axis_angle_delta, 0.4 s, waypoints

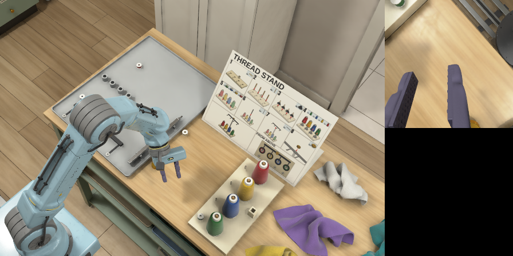R 456 -149 96, -31 -54 -79, -87 50 0, 36. Base. Camera -21 -639 1464, 42 34 -84, 66 -75 2

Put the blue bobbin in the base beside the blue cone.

position: 1.7 14.5 -0.8; rotation: 0.46 0.77 -0.43 0.2
